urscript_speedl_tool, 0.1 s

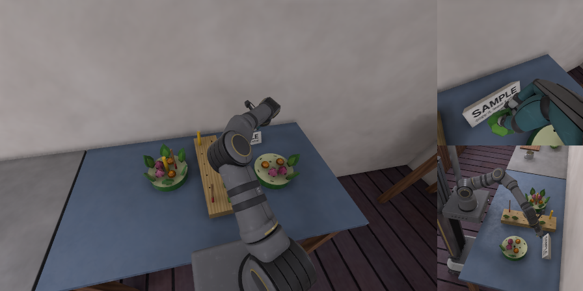R 143 598 645, -54 84 6, 66 38 65, 4, tips 12 29 105, 18 44 106, 4 47 105. Base. Camera 745, 0 74 68, 100 0 0

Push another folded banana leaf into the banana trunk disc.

speedl(in_tool([-0.178, 0.058, -0.111, 0.26, -0.22, -0.66]), a=5)
rq_move(255)
set_thumb([0.000, 0.000, 0.000])
set_index([0.000, 0.000, 0.000])
set_middle([0.000, 0.000, 0.000])
set_base([0.000, 0.000, 0.00])
